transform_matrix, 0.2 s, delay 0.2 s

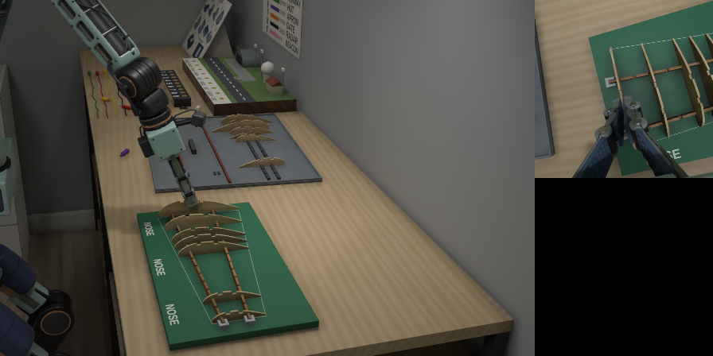R 470 -208 910, 34 0 -94, 0 -100 0, 2. Base. Camera 250 -1455 1537, 27 87 -42, 96 -28 3
matrix: 0.941 -0.001 0.340 0.470 0.000 -1.000 -0.005 -0.208 0.340 0.004 -0.941 0.910; gripper: 0.002
base: 0.000 0.000 0.000

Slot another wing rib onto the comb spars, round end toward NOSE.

matrix: 0.940 0.000 0.340 0.470 0.001 -1.000 -0.004 -0.208 0.340 0.005 -0.940 0.905; gripper: 0.000
